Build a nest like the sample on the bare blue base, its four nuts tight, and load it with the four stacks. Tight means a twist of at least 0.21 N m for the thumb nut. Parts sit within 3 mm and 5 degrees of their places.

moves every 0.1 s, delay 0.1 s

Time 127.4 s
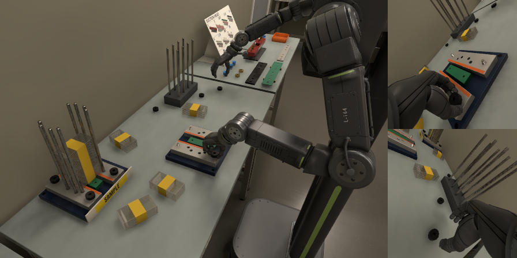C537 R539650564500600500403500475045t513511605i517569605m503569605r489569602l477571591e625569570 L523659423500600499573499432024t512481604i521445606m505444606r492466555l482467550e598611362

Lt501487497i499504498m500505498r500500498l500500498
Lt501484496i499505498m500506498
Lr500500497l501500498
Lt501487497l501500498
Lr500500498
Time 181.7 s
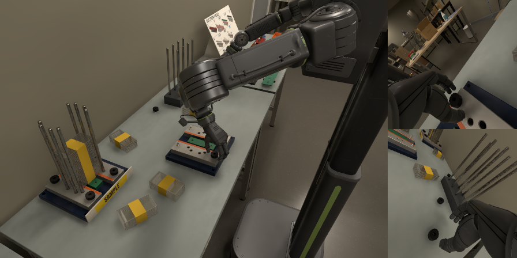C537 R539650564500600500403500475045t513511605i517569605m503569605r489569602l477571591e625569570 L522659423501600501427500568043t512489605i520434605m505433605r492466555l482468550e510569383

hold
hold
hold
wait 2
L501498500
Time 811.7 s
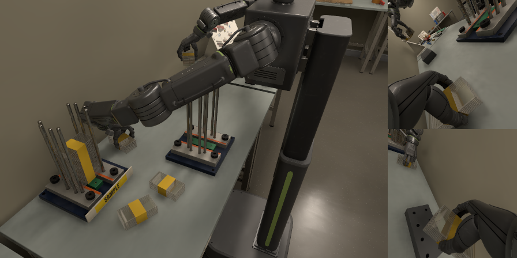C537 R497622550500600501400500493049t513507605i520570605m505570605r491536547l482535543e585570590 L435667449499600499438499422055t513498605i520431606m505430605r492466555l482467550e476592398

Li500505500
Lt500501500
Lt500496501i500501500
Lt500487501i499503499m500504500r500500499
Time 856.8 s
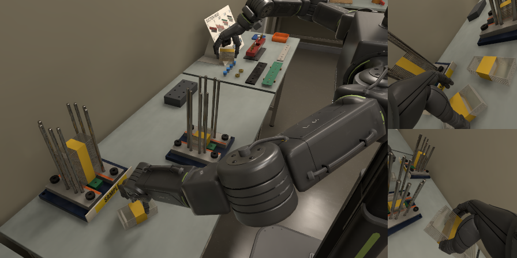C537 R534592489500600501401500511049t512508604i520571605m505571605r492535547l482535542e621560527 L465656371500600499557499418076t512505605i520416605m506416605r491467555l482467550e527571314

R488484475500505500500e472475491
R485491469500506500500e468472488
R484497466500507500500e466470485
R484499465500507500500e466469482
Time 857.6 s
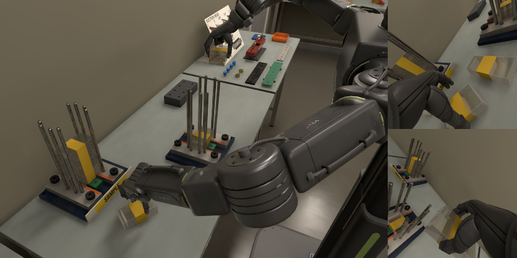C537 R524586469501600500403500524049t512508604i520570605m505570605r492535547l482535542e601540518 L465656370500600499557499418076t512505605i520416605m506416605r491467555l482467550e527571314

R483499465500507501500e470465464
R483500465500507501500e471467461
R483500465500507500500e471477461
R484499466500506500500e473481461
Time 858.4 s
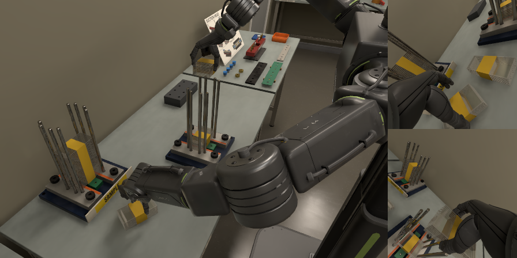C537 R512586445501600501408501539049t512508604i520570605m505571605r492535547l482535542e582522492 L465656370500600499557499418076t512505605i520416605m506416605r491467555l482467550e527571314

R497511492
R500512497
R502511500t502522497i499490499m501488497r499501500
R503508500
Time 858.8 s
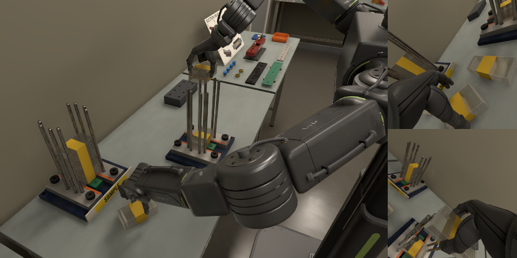C537 R510589441501600501409500542049t512508604i520570605m505571605r492535547l482535542e578523487 L465656370500600499557499418076t512505605i520416605m506416605r491467555l482467550e527571314

hold
R502501500
hold
hold
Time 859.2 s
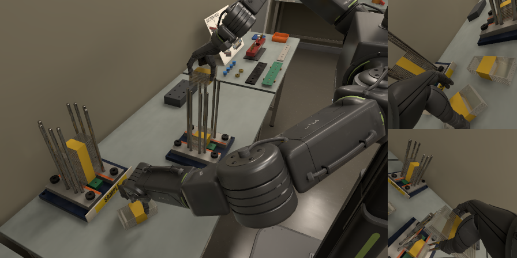C537 R510592441500600501409500542049t513508604i520570605m506570605r491536547l482535542e577524487 L465656370500600499557500418076t512505605i520416605m506416605r491467555l482467550e527571314

hold
hold
R502499502
hold
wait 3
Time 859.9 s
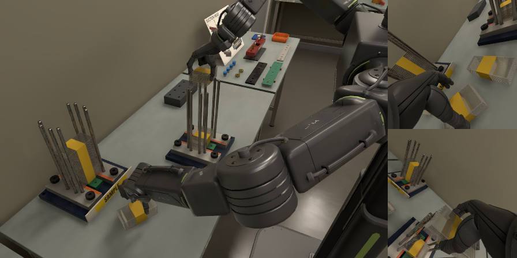C537 R510592441500600501409500542049t513508604i520570605m506570605r491536547l482535542e577524488 L465656370500600499557500418076t512505605i520416605m506416605r491467555l482467550e527571314

R503500500500501500500
R503502500
R504504500
R503507500
R503508500
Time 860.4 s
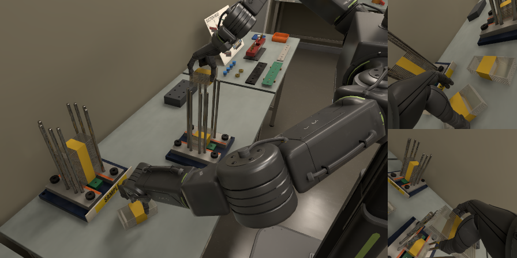C537 R510593441500600501410500543049t513508604i520570605m506570605r491536547l482535542e577524488 L465656370500600499557500418076t512505605i520416605m506416605r491467555l482467550e527571314

R502509500
R502509500
R501509500t503522497m499489498
R501507501
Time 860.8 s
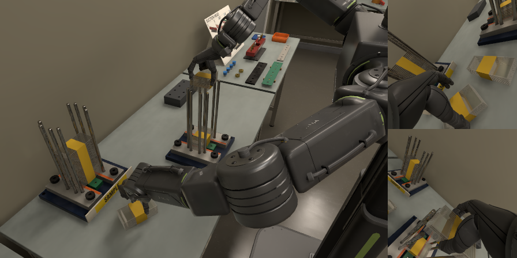C537 R511596441501600501410500543049t513508604i520570605m506570605r491536547l482535542e576526488 L465656370500600499557499418076t512505605i520416605m506416605r491467555l482467550e527571314

R501505501
hold
hold
hold
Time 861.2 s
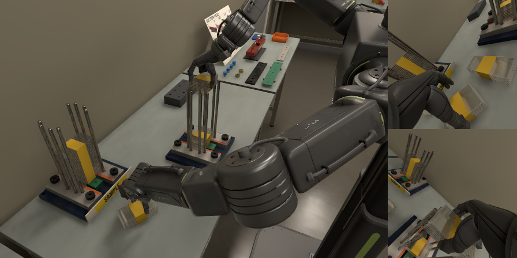C537 R510598441500600501410500543049t514508605i520570605m505570605r491536547l482535542e575527488 L465656370500600499557499418076t512505605i520416605m506416605r491467555l482467550e527571314

Rt500522497
hold
R502500500
R502502500500499500500
R502505500500498500500e498501498
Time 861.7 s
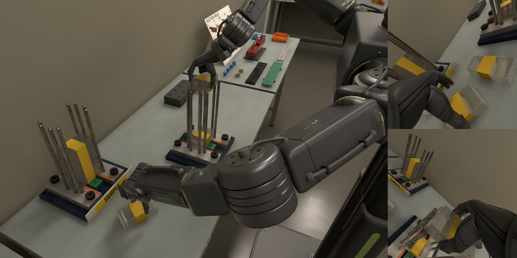C537 R510598441500600501410500543049t514508605i520570605m505570605r491536547l482535542e575527488 L465656370500600499557500418076t512505605i520416605m506416605r491467555l482467550e527571314

R502507500
R502511500500498500500
R502514500
R502517500
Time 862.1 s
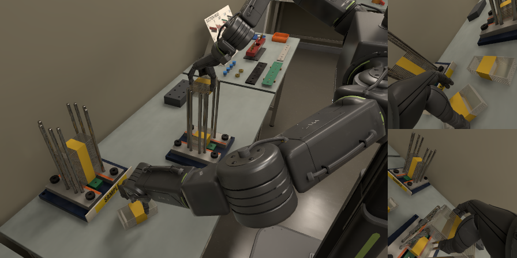C537 R511601441501600501409500541049t514508605i520570605m505570605r491536547l482535542e575528487 L465656370500600499557500418076t512505605i520416605m506416605r491467555l482467550e527571314

R501518501
R501519501t499522497
R502518501
R502518500
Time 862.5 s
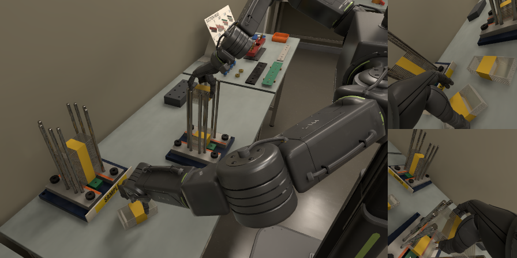C537 R510608441501600501408500540049t513508605i520570605m505570605r491536547l482535542e573531487 L465656370500600499557499418076t512505605i520416605m506416605r491467555l482467550e527571314

R502518500
R501518501
R502518501e495521504
R502518501
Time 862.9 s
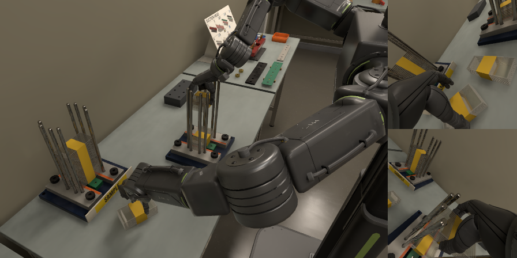C537 R510614441501600501408500540049t512508605i520570605m505570605r491536547l482535542e571535487 L465656370500600499557500418076t512505605i520416605m506416605r491467555l482467550e527571314

R503517501
R503514501t502522497
R502510501500500501500
hold
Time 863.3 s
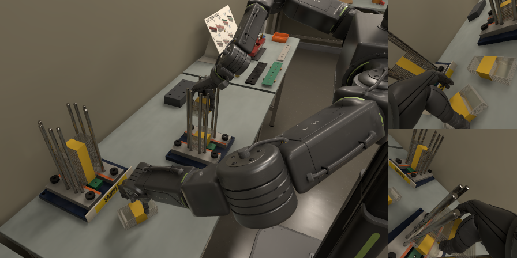C537 R511620441501600501408500540049t512508605i520570605m505570605r491536547l482535542e570541488 L465656370500600499557499418076t512505605i520416605m506416605r491467555l482467550e527571313

hold
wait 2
R502501500
R501503500500501500500
R500507500
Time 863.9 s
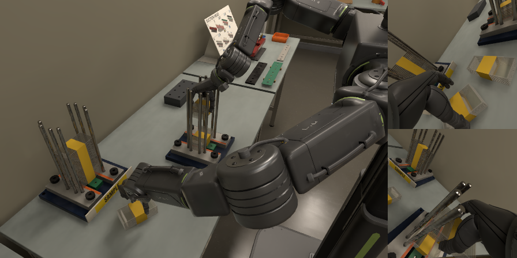C537 R511621441500600501408500540049t512508605i520570605m505570605r491536547l482535542e569542488 L465656370500600499557499418076t512505605i520416605m506416605r491467555l482467550e527571313

R499511499500502500500
R500515499
R501517500
R502518501
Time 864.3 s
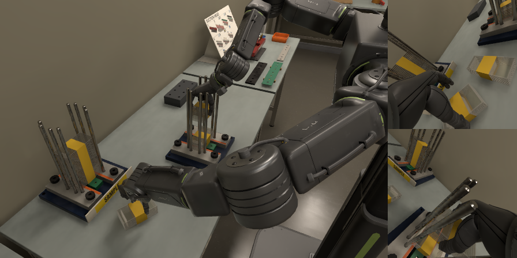C537 R510625440501600501409500542049t512508605i520570605m505570605r491536547l482535542e568545487 L465656370500600499557499418076t512505605i520416605m506416605r491467555l482467550e527571313

R502518501
R502518501e498523504
R502519500
R502519500
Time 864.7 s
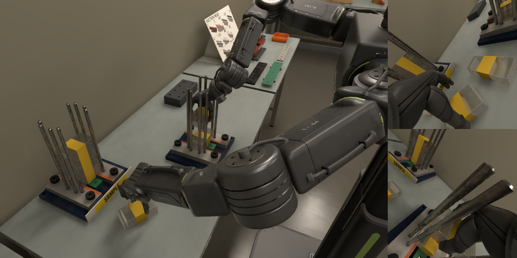C537 R510631440501600501409500542049t512508605i520570605m505570605r491536547l482535542e567550487 L465656370500600499557500418076t512505605i520416605m506416605r491467555l482467550e527571313

R502519501
R502519501
R503519500
R502518500
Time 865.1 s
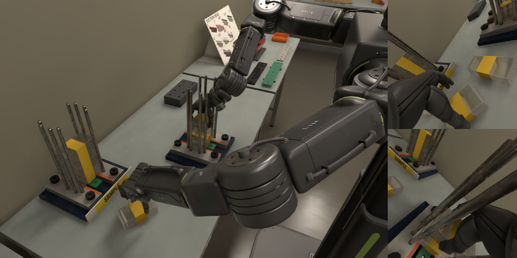C537 R510638441501600501409500542049t512508605i520570605m505570605r491536547l482535542e566557487 L465656370500600499557500418076t512505605i520416605m506416605r491467555l482467550e527571314

R502516500e499516500
R501513501e501517501
R501510501e502517503
R501508501t503522497
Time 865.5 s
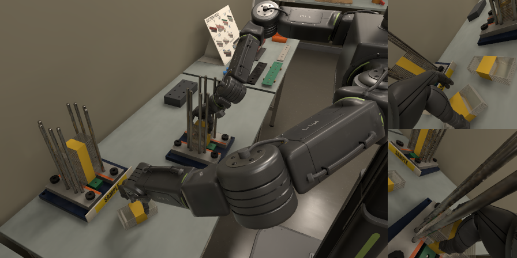C537 R510645440501600501409500542049t512508605i520570605m505570605r491536547l482535542e566563487 L465656370500600499557499418076t512505605i520416605m506416605r491467555l482467550e527571314

R501507501
R501505500
R501503500
R501502500t500523496i500489499m500487497
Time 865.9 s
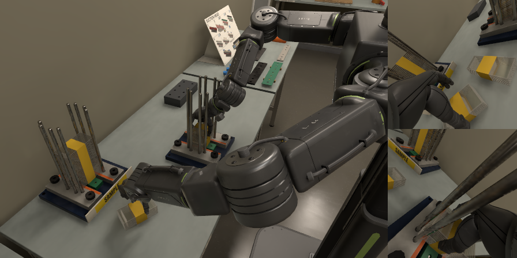C537 R510647441500600501409500542046t514510605i520569605m505569605r491536547l482535542e566566487 L465656370500600499557499418076t512505605i520416605m506416605r491467555l482467550e527571314

hold
hold
hold
hold
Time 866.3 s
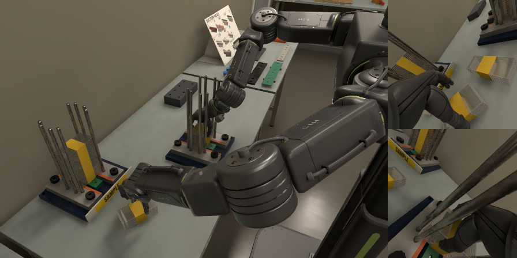C537 R510648440500600501409500542046t513510605i520569605m506569605r491536547l482535542e566566487 L465656370500600499557500418076t512505605i520416605m506416605r491467555l482467550e527571314

Rt500517497i499492499m499491498
Rt500506500i500497500m500497500
Rt500499500i500501500m500501500
Rt500499500i500502500
Rt500499500i500502500m500502500
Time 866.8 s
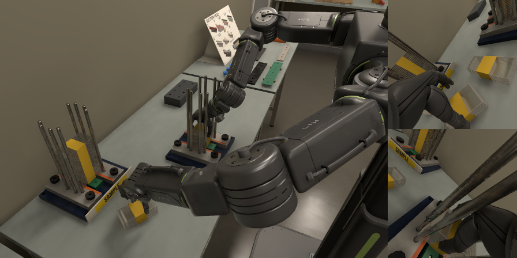C537 R510648440500600501409500542049t513508605i520570605m505570605r491536547l482535542e566566487 L465656370500600499557499418076t512505605i520416605m506416605r491467555l482467550e527571314

Rt500498500i500502500m500502500
Rt500495500i500505500m500506500r500499501l500499501
Rt500490500i500510500m500511500r500499504l500499504
Rt500489500i500510500m500511500l500498504
Ri500508500r501499505l500498504
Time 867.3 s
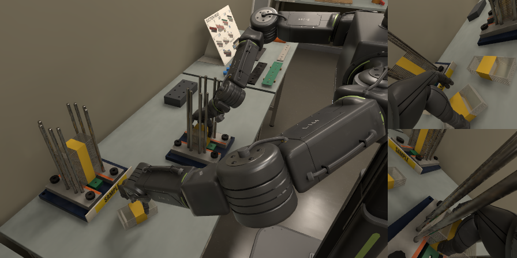C537 R510648440500600501409500542061t513502605i520576605m506576605r491535548l482534544e566566487 L465656370500600499557500418076t512505605i520416605m506416605r491467555l482467550e527571314

Rr501499504l500499504
Rr500499504
hold
hold
